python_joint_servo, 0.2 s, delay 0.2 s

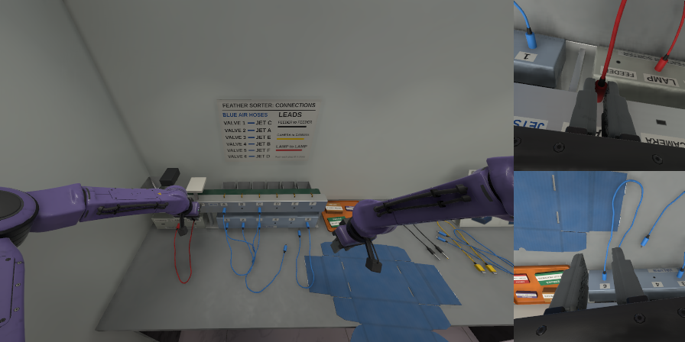R joints 158 12 -3 129 -16 -23 7, 426 -275 243, 17 3 -99, -18 98 0, 30. L joints 119 38 32 96 -78 -42 66, 598 270 173, 37 0 -93, -1 100 0, 12. Torso joints 838. Base. Head 0 38. Camera 136 0 786, 79 0 -62, 0 -100 0
right.servo_j([2.761, 0.214, -0.045, 2.254, -0.275, -0.403, 0.124])
right.gripper.move(0.030)
left.servo_j([2.069, 0.665, 0.560, 1.671, -1.366, -0.734, 1.149])
left.gripper.move(0.012)
torso.move(0.838)
base.move(0.000, 0.000, 0.000)
head.move(0.000, 0.665)

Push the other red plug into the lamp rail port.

right.servo_j([2.763, 0.214, -0.045, 2.255, -0.275, -0.402, 0.124])
left.servo_j([2.047, 0.643, 0.583, 1.616, -1.317, -0.744, 1.107])
left.gripper.move(0.000)
head.move(-0.001, 0.664)
